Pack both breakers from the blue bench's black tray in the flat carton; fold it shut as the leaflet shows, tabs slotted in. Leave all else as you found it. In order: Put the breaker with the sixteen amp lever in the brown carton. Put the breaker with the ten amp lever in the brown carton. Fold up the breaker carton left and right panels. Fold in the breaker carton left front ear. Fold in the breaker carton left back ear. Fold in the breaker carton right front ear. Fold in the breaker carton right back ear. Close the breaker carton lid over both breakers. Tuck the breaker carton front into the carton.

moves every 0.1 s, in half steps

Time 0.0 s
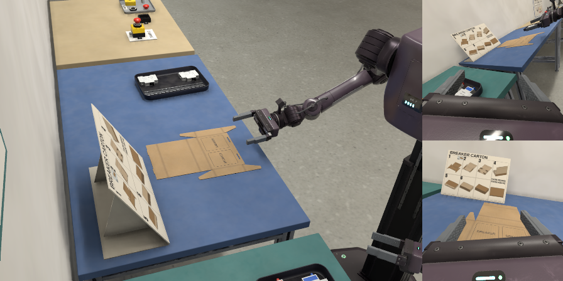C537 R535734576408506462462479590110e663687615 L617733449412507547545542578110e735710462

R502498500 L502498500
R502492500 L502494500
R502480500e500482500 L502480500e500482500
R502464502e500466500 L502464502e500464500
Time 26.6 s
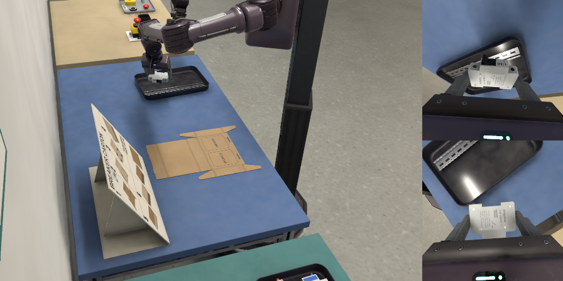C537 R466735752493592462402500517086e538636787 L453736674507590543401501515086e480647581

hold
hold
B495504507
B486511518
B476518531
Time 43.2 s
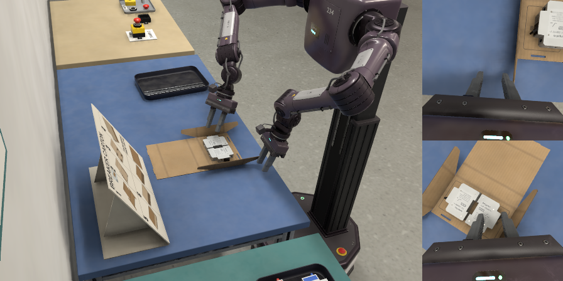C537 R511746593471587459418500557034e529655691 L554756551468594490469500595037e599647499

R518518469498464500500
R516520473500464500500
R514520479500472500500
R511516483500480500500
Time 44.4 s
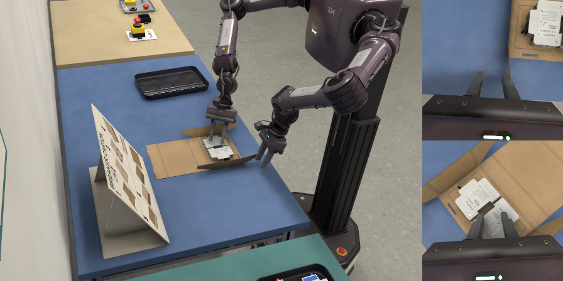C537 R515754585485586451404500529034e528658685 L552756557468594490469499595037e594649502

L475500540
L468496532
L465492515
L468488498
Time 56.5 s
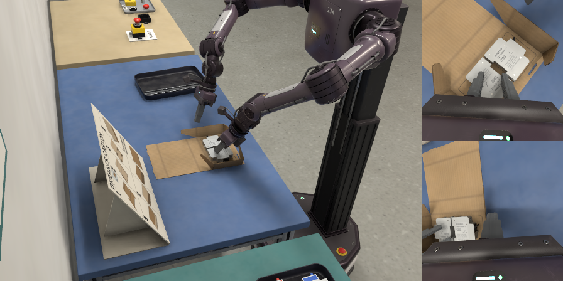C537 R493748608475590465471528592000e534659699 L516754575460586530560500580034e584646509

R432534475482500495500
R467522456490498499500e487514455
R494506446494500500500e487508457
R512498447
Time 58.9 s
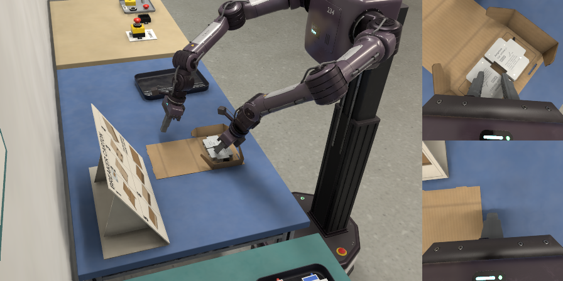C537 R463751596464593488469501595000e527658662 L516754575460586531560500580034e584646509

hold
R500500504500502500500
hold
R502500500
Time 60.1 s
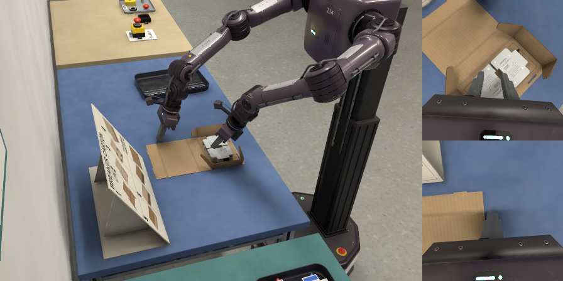C537 R459759592467594490470499595000e532662646 L512748574456586524548500588034e584644510

R506506500 L464500499500464506507
L468504498500462506500
L468504500502464506504
L468506498502464506500
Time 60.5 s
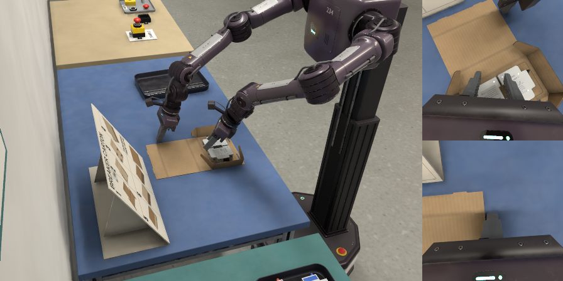C537 R459760592467594490470499595000e532662644 L504749574448584512522500598045e581649514

L468510498500464506503
L468520498500466506500
L474528500500476504500
L486532497
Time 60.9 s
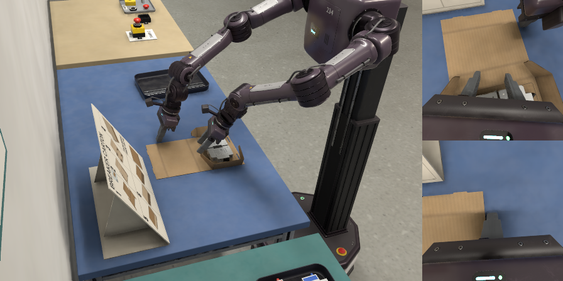C537 R459760592467594490470499595000e532662644 L497753573443582499498500600048e577656521

L494530498500498500500
L500524500
L502520500
L502520500
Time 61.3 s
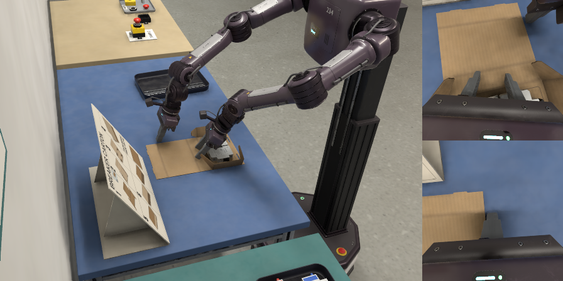C537 R459760591467594490470499595000e533662644 L495758573443582499497500600048e577659523

R506500500 L504518500
R504498498
R504498496 L504518500500500498500
R506498494
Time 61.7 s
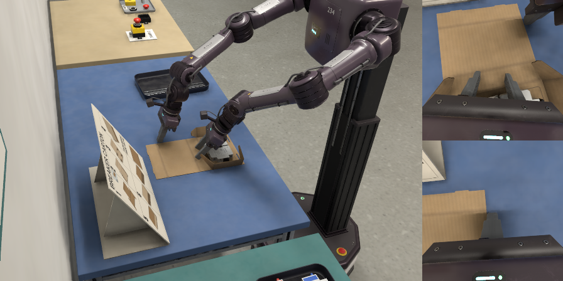C537 R460760591467594490470500595000e533662642 L495758573442582499497499600048e577659523

R505500492
R505500492
R505498490
hold
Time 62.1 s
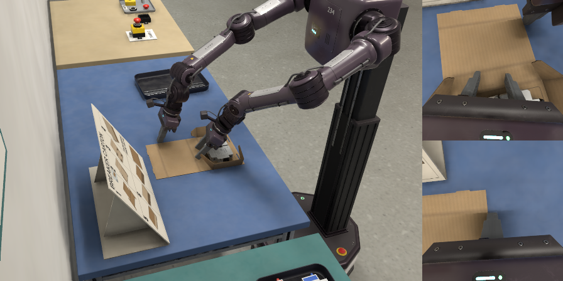C537 R460760590466594491470499595000e534662640 L495758573442581498497500600048e577659523

hold
hold
R508494493
R508488493
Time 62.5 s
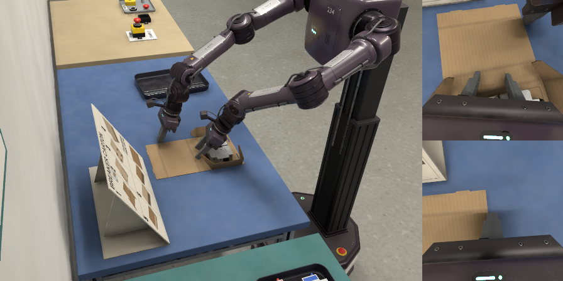C537 R460759590466594491470498595000e534662641 L495758573442582498497500600048e577659523

R508482493
R510478493
R510476493
R512476493
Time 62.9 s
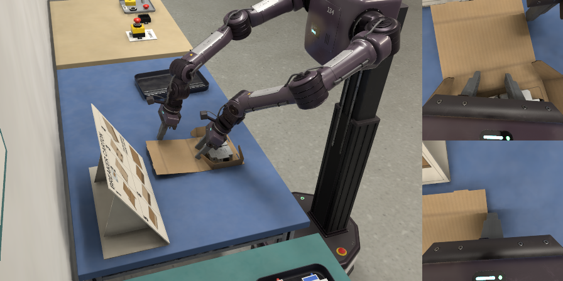C537 R460756590466594491470498595000e531660645 L495758573442582498497500600048e577659523

R514472495
R516470495
R516472495
R516474495
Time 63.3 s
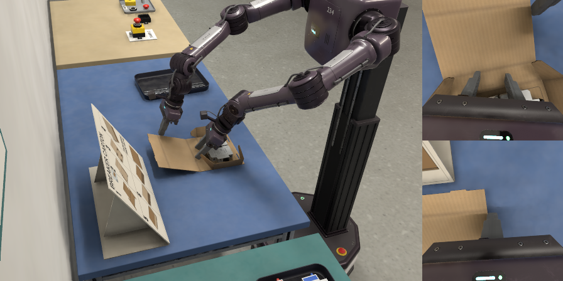C537 R462750591466593491470498595000e529658651 L495758573442582498496500600048e577659523

R512482493
hold
hold
L504518500
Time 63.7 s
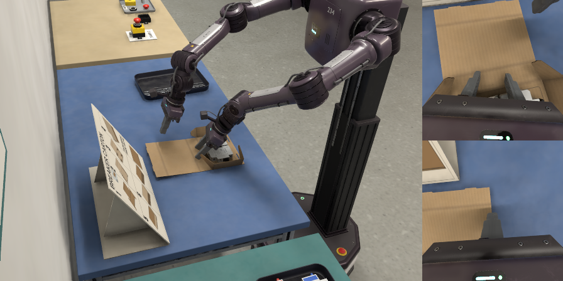C537 R463748589466594490470499595000e528657653 L495758573442581498496499600048e577659523

hold
hold
R500500502
R500502504
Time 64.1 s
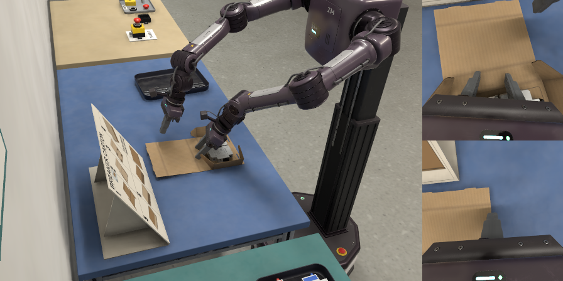C537 R463748590466594490470500595000e528657653 L495758573442581498496499600048e577659523

hold
hold
hold
R496510504
R489520509
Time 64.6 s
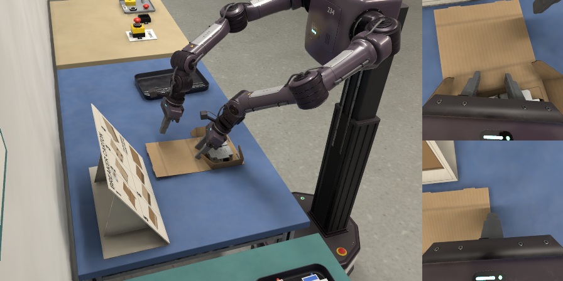C537 R463749590466594490470499595000e528657652 L495758573442581498496499600048e577659523

R487526509
R484528507
R484530501
R484530497
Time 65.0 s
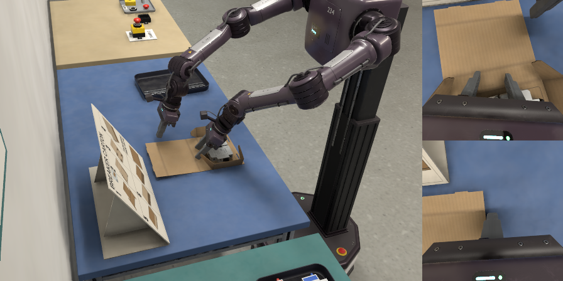C537 R459756591467594490470500595000e531660645 L495758573442582498496500600048e577659523

R492528497498500500500
R498518496
R500506496e525508462 Le497506510
R501500492500500500500e515500481
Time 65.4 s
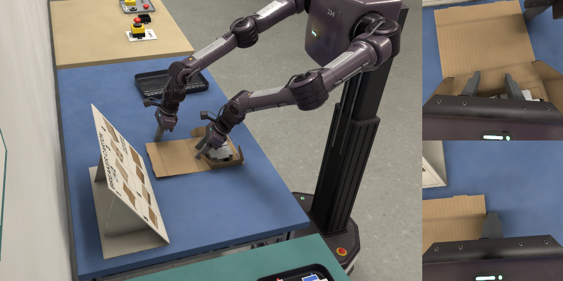C537 R457759589466593488469501595000e538663633 L495758573442581498496499600048e576659523

R514510501e504496498
R512502505496500496500e492504525
R512492501483500493500e457480567
R510486499473500490500e445468596
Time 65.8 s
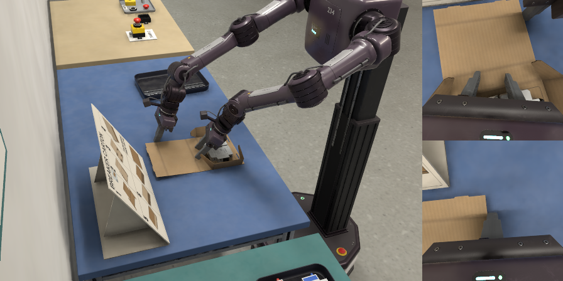C537 R455758588465592485470504595000e536663636 L495758572442581498496500600048e576658524

R527494510466500480500e444466614
R542508529462500473500e458480617
R527494518463500483500
R510480503461500489500
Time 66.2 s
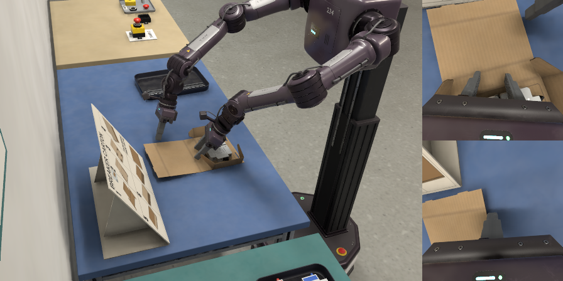C537 R459755588476589461471532590000e527658659 L495758572442581498496500600048e576658524

R510482501463500489500
R512478501463500489500
R518472505463498489500
R523466508467498490500
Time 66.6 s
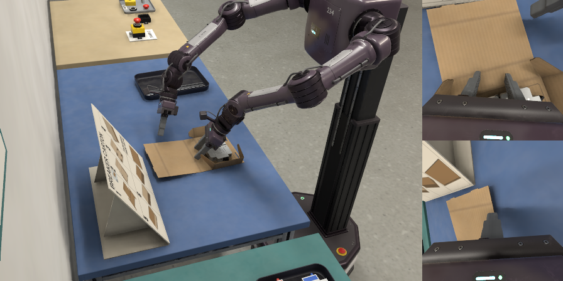C537 R462750589483576437475558577000e528661672 L495758572442581498496500600048e576658524

R529464508475500492500
R535462507486500495500
R539466509
R537472509
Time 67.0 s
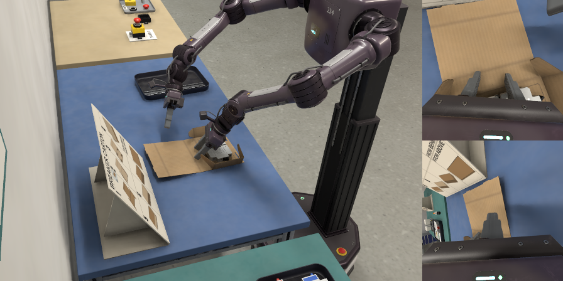C537 R469742591486569429478568570000e529660686 L495758572442581498496500600048e576658524

R529482506
R514492503
hold
hold
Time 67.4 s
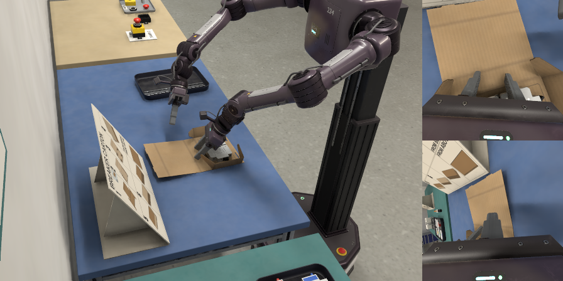C537 R472740592486569429478568570000e530659690 L495758572442581498496500600048e576658524

hold
hold
hold
R502500498
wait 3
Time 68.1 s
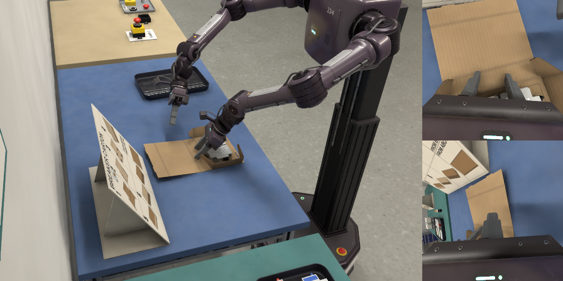C537 R472740592486569429478568570000e530659690 L495758572442581498496500600048e576658524

R486508497502500504500
R468520494507502508500
R451532490511502513500
R437540487515502517500
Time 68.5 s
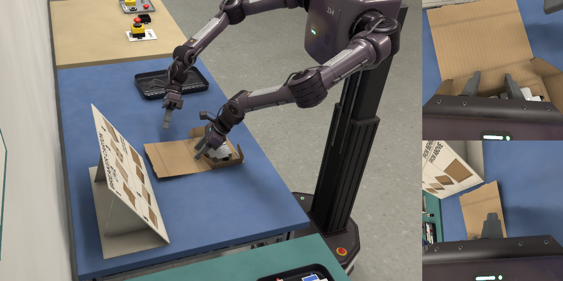C537 R464746590481572433474562574000e529661683 L495758572442581498496500600048e576658524

R431544485517502517500
R433542485515504517500
R451536488511504513500
R473530490509502509500
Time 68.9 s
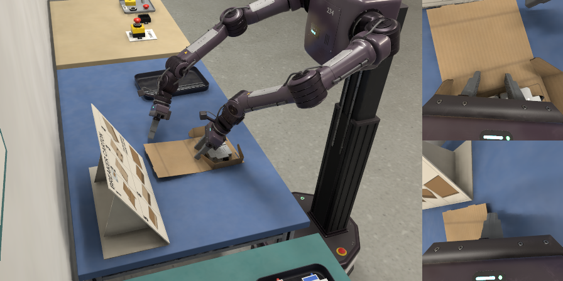C537 R451755587472575440469552580000e529664662 L495758572442581498496500600048e576658524

R491524489
R503518488
R507510487
R509504489
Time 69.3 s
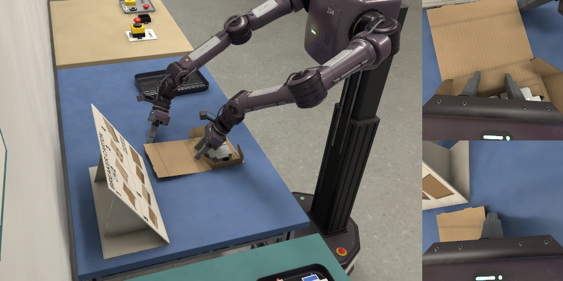C537 R451758584471576441468550580000e533668651 L495758572442581498496500600048e576658524

R510500493
R508500497
hold
hold
R508496497498500500500
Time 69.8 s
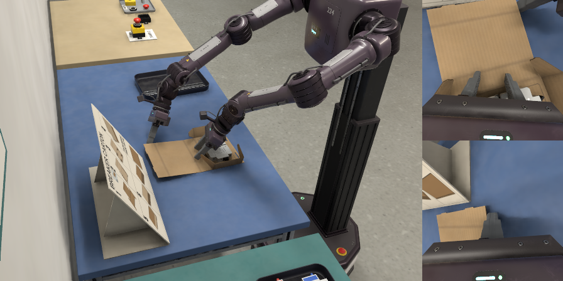C537 R451758583470576442468550581000e533668650 L495758572442581498496500600048e576658524

R508490495494500498500
R510482497488498495500
R512474499481498491500
R516468499475498488500
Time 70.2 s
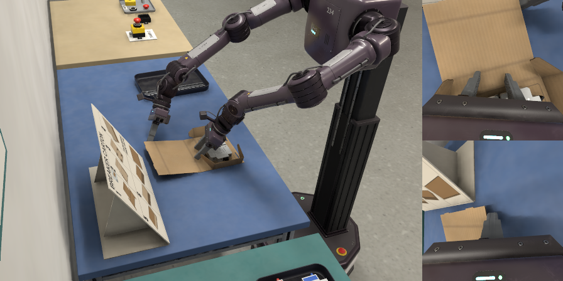C537 R451755583473572435470558576000e531667656 L495758572442581498496500600048e576658524

R520464501475496486500
R526458502479494486500
R530454504485494487500
R537456507493492490500
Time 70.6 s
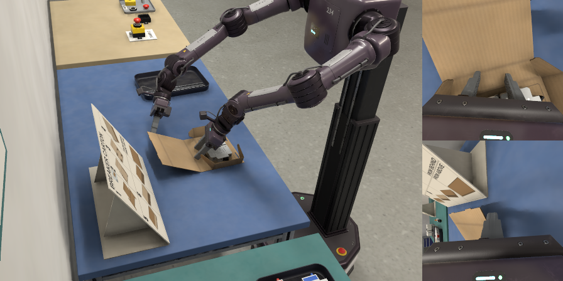C537 R455747584482563424475571565000e529666667 L495758572442581498496500600048e576658524

R541458509499492492500
R545462513504492494500
R547466513504492494500
R545474511504494494500
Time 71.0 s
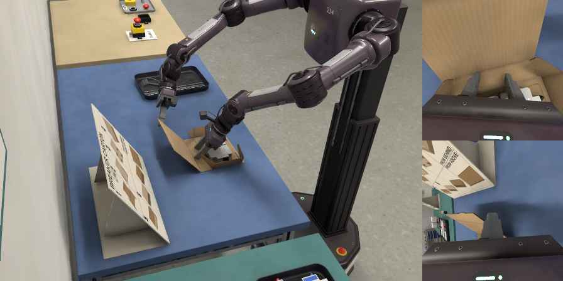C537 R463738587489565424474572565000e528661680 L495758572442581498496500600048e576658524

R537482507504494496500
R522492502
hold
hold
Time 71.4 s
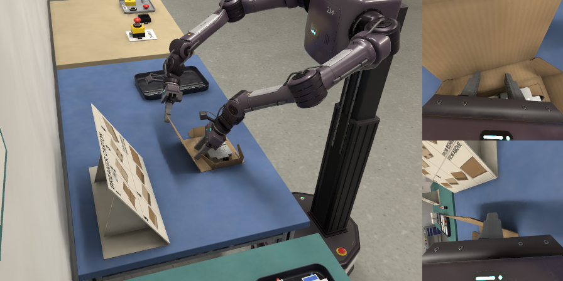C537 R468736589492566425474571565000e528659685 L495758572442581498496500600048e576658524

R494512494
R481522491502498500500
R473534488504500502500
R471546486506500502500
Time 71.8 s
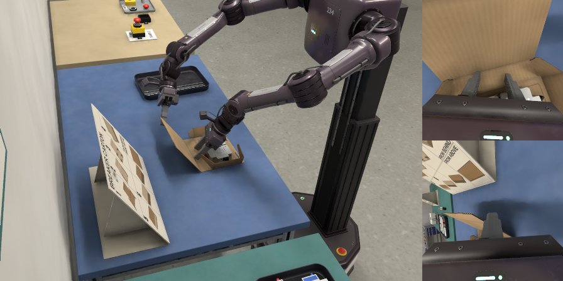C537 R463739587491566426474571566000e528660677 L495758572442581498496500600048e576658524

R477556490
R483554491504500502500
R493554490506500502500
R501548490504500502500e527532410
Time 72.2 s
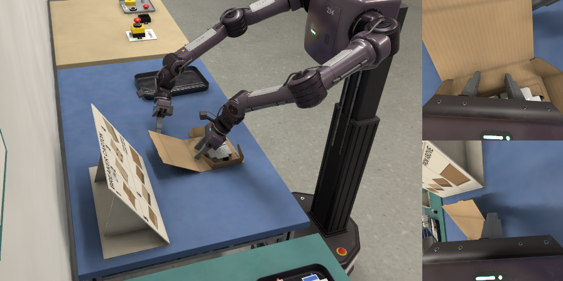C537 R459752585492569428473568568000e530665658 L495758572442581498496500600048e576658524

R507532489e522524448
R514522493e513516483
R512512495e506508494 L508510503
R512504497e504504494 L508498503
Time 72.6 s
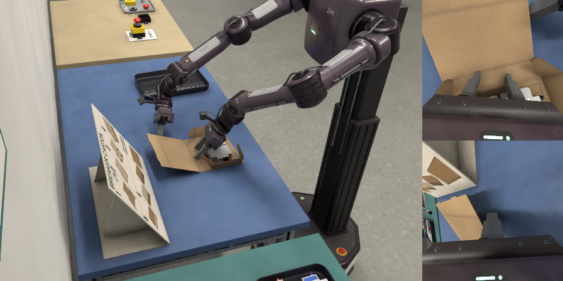C537 R460757584491569429473567569000e533669653 L495758572442581498496500600048e576658524

L508488505
L510476505500500500500
L518458505500492504500
L531450510501490508492
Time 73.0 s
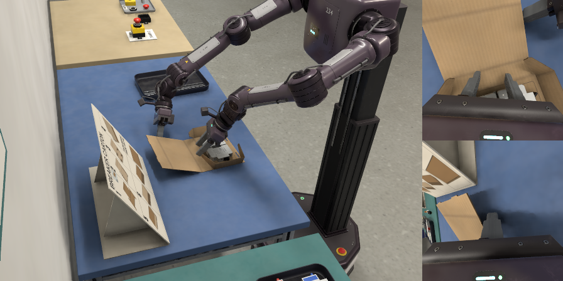C537 R460758583491569428473567569000e533669653 L497753573442581497494500600048e577656521

L542466523499494518500
L549486535498500530485
L555496540499504536500
L557496540499506538494
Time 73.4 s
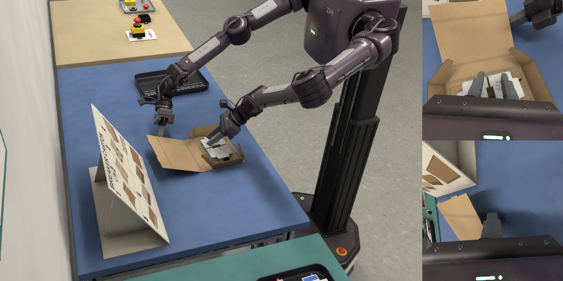C537 R460758583491569428473567569000e533669653 L507748580427568496493499600033e578655519

L555494542499506536500
L549496539498504532500
L534506530500504524500e480526554
L519516515499502514500e515564511
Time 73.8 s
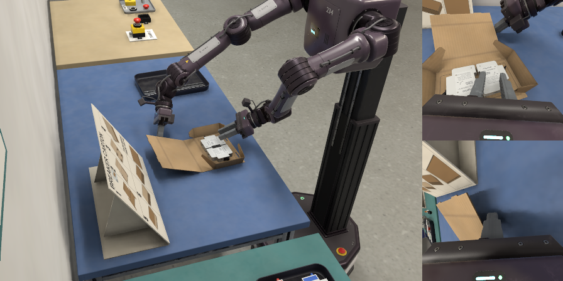C537 R460758583491569428473568569000e533669653 L516748589413550498497499600027e570654532

L510522497498500506500e524562496
L504524494500500504503e518540499
L502524498e512530503
L504524500e512526501
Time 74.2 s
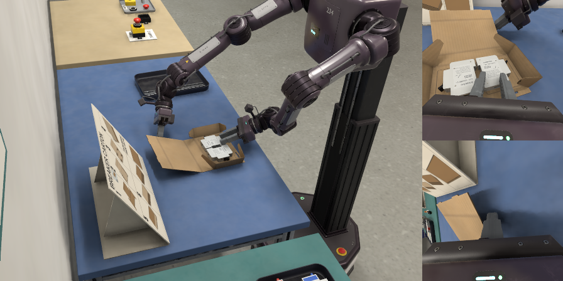C537 R460758583491569429473567569000e533669653 L517753588412547498497499600027e574664532

Le510518497
L506520500498502496496
hold
L506520498
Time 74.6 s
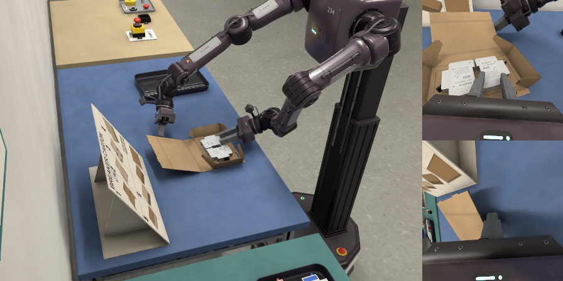C537 R461757583491569428473567569000e533669653 L517753589411545498497499600030e574665533

L508520497500500494506
L508520497
hold
hold
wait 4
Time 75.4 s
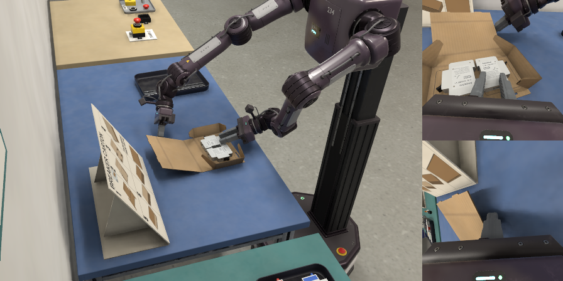C537 R461757583491569428473567569000e533669653 L517753588411545497496499600026e574665533

R504496500
R504494500
L508520497498502494500
hold
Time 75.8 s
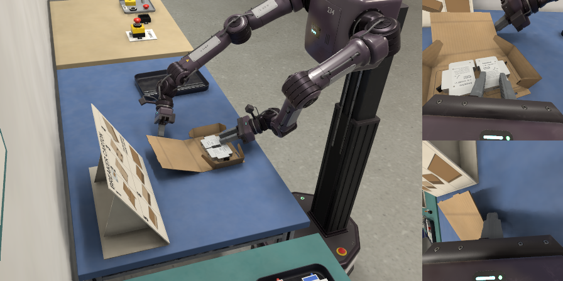C537 R461757583491569428473567569000e532668654 L517753588411545497497499600026e574665533

hold
R512488503500498500500
R519476507496496500500
R523464506494498498500 L508520499
